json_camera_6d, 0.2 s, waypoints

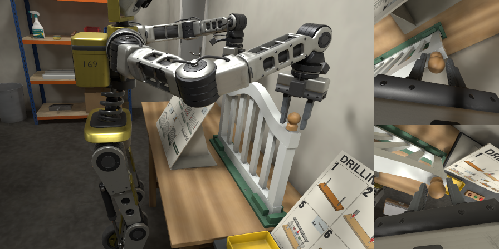R 277 -8 699, -6 91 41, 78 30 -56, 41. L 175 -197 1100, -5 91 41, 46 -35 82, 41. Base. Camera 588, 5 -91 -41
{"right": {"position": [0.277, -0.008, 0.699], "rotation": [0.629, -0.285, 0.723, 0.775, 0.298, -0.557], "gripper": 0.041}, "left": {"position": [0.175, -0.197, 1.100], "rotation": [-0.888, -0.233, 0.396, 0.456, -0.346, 0.820], "gripper": 0.041}, "base": [0.000, 0.000, 0.000]}

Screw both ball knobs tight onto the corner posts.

{"right": {"position": [0.277, -0.008, 0.699], "rotation": [0.174, -0.399, 0.900, 0.983, 0.122, -0.136], "gripper": 0.041}, "left": {"position": [0.175, -0.197, 1.100], "rotation": [-0.998, -0.035, -0.052, -0.033, -0.415, 0.909], "gripper": 0.041}, "base": [0.000, 0.000, 0.000]}
